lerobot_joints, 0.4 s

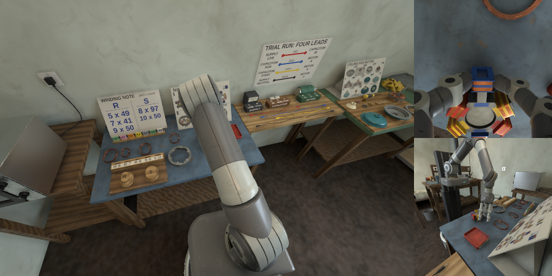R joints -19 50 -25 95 11 47 28, 642 -14 65, 0 -8 -100, 57 -82 6, 23, tips 0 -25 175, 30 97 176, 0 22 177, -30 95 176. Torso joints 805. Base. Camera 16 141 870, 63 -13 -77, -20 -98 0
{"j1.pos": -19.1, "j2.pos": 49.8, "j3.pos": -25.1, "j4.pos": 95.3, "j5.pos": 10.6, "j6.pos": 46.9, "j7.pos": 27.6, "grip.pos": 15, "thumb_x.pos": 0.0, "thumb_y.pos": -24.8, "thumb_z.pos": 175.0, "index_x.pos": 30.3, "index_y.pos": 96.9, "index_z.pos": 175.8, "middle_x.pos": 0.0, "middle_y.pos": 21.8, "middle_z.pos": 177.0, "ring_x.pos": -30.3, "ring_y.pos": 94.9, "ring_z.pos": 175.7, "t1.pos": 804.6, "forward.pos": 0.0, "left.pos": 0.0, "turn_left.pos": 0.0}

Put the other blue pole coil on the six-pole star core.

{"j1.pos": -18.7, "j2.pos": 50.1, "j3.pos": -24.9, "j4.pos": 95.1, "j5.pos": 10.6, "j6.pos": 47.3, "j7.pos": 27.2, "grip.pos": 6, "thumb_x.pos": 0.0, "thumb_y.pos": -2.5, "thumb_z.pos": 166.3, "index_x.pos": 30.3, "index_y.pos": 96.8, "index_z.pos": 175.9, "middle_x.pos": 0.0, "middle_y.pos": -11.2, "middle_z.pos": 162.2, "ring_x.pos": -30.3, "ring_y.pos": 94.9, "ring_z.pos": 175.8, "t1.pos": 804.7, "forward.pos": 0.0, "left.pos": 0.0, "turn_left.pos": 0.0}
